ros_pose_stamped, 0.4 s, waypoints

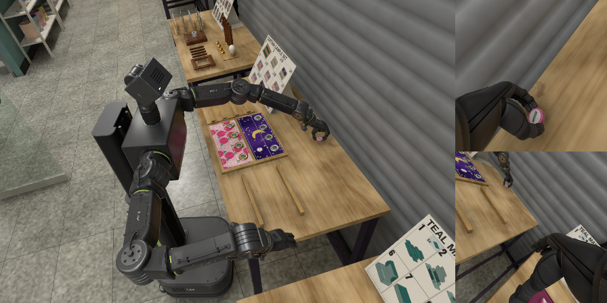R 470 -421 197, 0 0 -100, 82 57 0, 81, tips 13 -10 103, 18 89 104, 3 89 105, -11 90 102, -24 88 86. L 733 255 7, 3 0 -100, -100 -1 -3, 27, tips 13 -16 105, 20 -56 105, 6 -57 105, -9 -34 52, -18 -33 47. Base. Camera 454 -870 1065, -12 71 -70, 99 4 -13
right_pose: {position: {x: 0.4698, y: -0.4213, z: 0.1974}, orientation: {x: -0.466, y: -0.885, z: -0.001, w: 0.001}}
right_gripper: {position: 0.0806}
right_thumb: {thumb_x: 0.0126, thumb_y: -0.0103, thumb_z: 0.1033}
right_index: {index_x: 0.0177, index_y: 0.0890, index_z: 0.1043}
right_middle: {middle_x: 0.0033, middle_y: 0.0895, middle_z: 0.1053}
right_ring: {ring_x: -0.0105, ring_y: 0.0899, ring_z: 0.1022}
right_little: {little_x: -0.0237, little_y: 0.0879, little_z: 0.0858}
left_pose: {position: {x: 0.7330, y: 0.2553, z: 0.0072}, orientation: {x: -0.710, y: 0.704, z: -0.008, w: 0.009}}
left_gripper: {position: 0.0274}
left_thumb: {thumb_x: 0.0127, thumb_y: -0.0164, thumb_z: 0.1045}
left_index: {index_x: 0.0201, index_y: -0.0558, index_z: 0.1055}
left_middle: {middle_x: 0.0057, middle_y: -0.0571, middle_z: 0.1051}
left_ring: {ring_x: -0.0088, ring_y: -0.0342, ring_z: 0.0519}
left_little: {little_x: -0.0183, little_y: -0.0330, little_z: 0.0473}
base: {forward: 0.0000, left: 0.0000, turn_left: 0.000}

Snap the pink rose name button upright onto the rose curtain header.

right_pose: {position: {x: 0.4696, y: -0.4219, z: 0.1971}, orientation: {x: -0.470, y: -0.883, z: 0.002, w: 0.000}}
left_pose: {position: {x: 0.7280, y: 0.2551, z: 0.0222}, orientation: {x: -0.711, y: 0.703, z: -0.008, w: 0.009}}
left_gripper: {position: 0.0129}
left_thumb: {thumb_x: 0.0124, thumb_y: -0.0196, thumb_z: 0.1047}
left_index: {index_x: 0.0192, index_y: -0.0546, index_z: 0.1053}
left_middle: {middle_x: 0.0055, middle_y: -0.0558, middle_z: 0.1046}
left_ring: {ring_x: -0.0088, ring_y: -0.0342, ring_z: 0.0529}
left_little: {little_x: -0.0178, little_y: -0.0332, little_z: 0.0481}
base: {forward: -0.0004, left: -0.0001, turn_left: 0.000}
